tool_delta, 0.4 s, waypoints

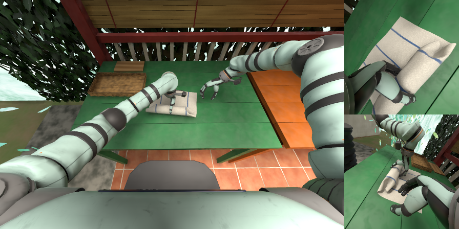R 196 497 406, -8 91 -40, -96 4 27, 34, tips 13 16 104, 17 62 105, 4 63 105. L -5 573 377, -9 83 -56, -14 -56 -81, 58, tips 14 -6 105, 18 -77 107, 3 -76 105. Base. Head 0 55. Camera 607, 0 86 51, 100 0 0

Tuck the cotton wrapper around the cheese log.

R500500500500500500501t500499500i500500500m500501500 L499499500505500500485t499490500i500501501m500507500 B500500500 E500500
